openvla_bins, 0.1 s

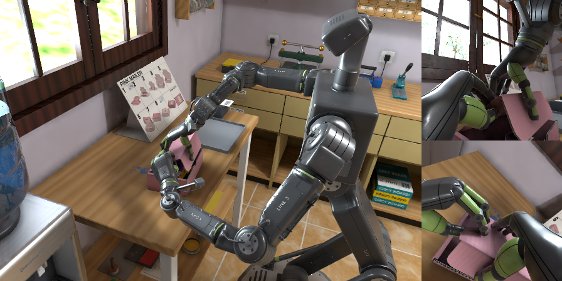R -120 58 1251, 1 88 48, -97 -10 21, 88, tips 15 -3 125, 21 98 126, 4 102 126, -13 99 122, -28 98 105. L -138 64 1215, 7 -19 98, 49 86 13, 2, tips 14 -36 124, 21 -52 124, 5 -53 123, -12 -51 120, -28 -62 108. Base. Camera 1644, 5 -85 -52

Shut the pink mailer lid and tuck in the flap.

127 128 129 128 128 128 196 128 128 128 128 128 128 128 128 128 128 128 128 128 128 128 128 128 128 129 127 129 0 128 128 128 128 128 128 128 128 128 128 128 128 128 128 128 128 128 128
